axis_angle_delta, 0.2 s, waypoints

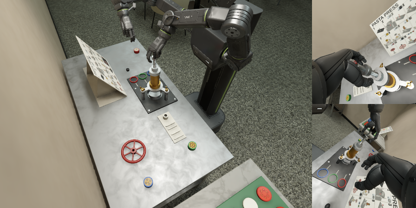R 493 -238 322, 0 0 -100, 11 99 0, 45, tips 13 10 104, 20 68 106, 5 68 105, -8 34 55, -17 33 50. L 456 -16 314, -1 -1 -100, -98 -19 1, 48, tips 13 -9 104, 20 -70 105, 5 -70 105, -8 -34 55, -17 -33 50. Base. Camera 816 653 916, -29 -53 -80, -88 48 0

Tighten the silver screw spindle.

right position: 0.0 0.0 0.0; rotation: -0.03 0.41 -0.91 0.7; gripper: 4.6; thumb: 0.0 -0.1 0.0; index: 0.0 0.0 0.0; little: 0.0 0.0 0.0
left position: 0.0 -0.1 0.1; rotation: 0.03 -0.01 1.00 30.0; gripper: 4.8; thumb: 0.0 0.0 0.0; index: 0.0 -0.1 0.0; middle: 0.0 0.0 0.0; little: 0.0 0.0 0.0
base: 0.0 0.0 0.0
